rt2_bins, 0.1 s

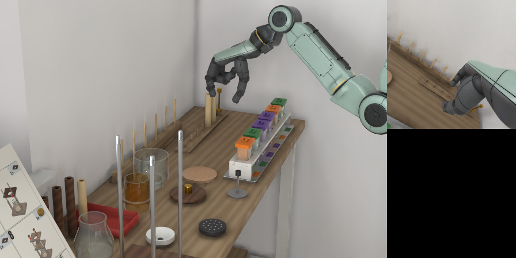R 506 335 150, 8 10 -99, 63 76 13, 29, tips 20 21 149, 20 88 150, 8 52 89, -14 48 79. Base. Camera -1054 955 681, 88 -30 -35, -32 -95 1

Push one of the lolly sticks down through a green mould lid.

0 135 132 128 130 127 128 219 128 130 128 128 125 128 128 128 128 128 128 128 128 128 128
